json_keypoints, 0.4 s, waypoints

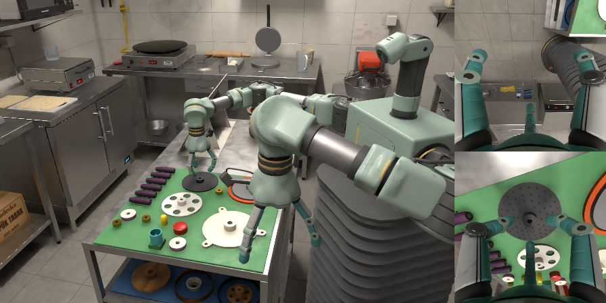R 503 -462 68, 0 0 -100, -24 97 0, 59, tips 0 -37 147, 33 19 146, -32 19 146. L 490 235 304, 0 0 -100, 0 -100 0, 142, tips 0 82 147, 71 -41 147, -71 -41 147. Base. Camera 713 754 779, -23 -86 -46, -96 27 -3
{"right": {"points": [503.6, -461.7, 188.0, 512.8, -499.9, 67.9, 493.5, -423.2, 68.1], "thumb": [0.0, -37.4, 146.6], "index": [32.9, 18.8, 146.2], "middle": [-32.3, 18.7, 146.2]}, "left": {"points": [489.8, 234.9, 423.8, 489.8, 153.8, 303.9, 489.9, 315.9, 303.8], "thumb": [0.0, 82.0, 146.6], "index": [71.1, -41.1, 146.5], "middle": [-71.1, -41.1, 146.5]}, "base": [0.0, 0.0, 0.000]}

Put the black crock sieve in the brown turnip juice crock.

{"right": {"points": [505.4, -465.5, 150.0, 514.0, -502.6, 29.4, 495.1, -425.5, 30.5], "thumb": [0.0, -37.7, 146.7], "index": [33.3, 19.0, 146.3], "middle": [-32.6, 19.0, 146.3]}, "left": {"points": [489.3, 235.3, 423.3, 489.5, 154.1, 303.4, 489.6, 316.2, 303.2]}, "base": [0.4, 0.6, 0.000]}
